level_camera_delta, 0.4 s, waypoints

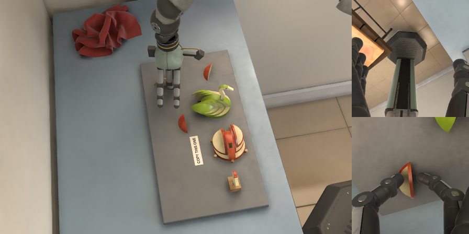R -104 1229 931, 0 100 -6, -11 -6 -99, 17, tips 0 -18 145, 23 98 133, 0 17 146, -23 98 133. L 308 937 271, 0 100 0, -82 0 57, 126, tips 0 76 145, 23 -74 147, 0 -74 147, -23 -74 147. Base. Camera 1270, -6 84 54, 100 8 0

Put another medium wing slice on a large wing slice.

R500501500500500500491t500505500i500505495m500496500r500505495 L500500500 B500500500
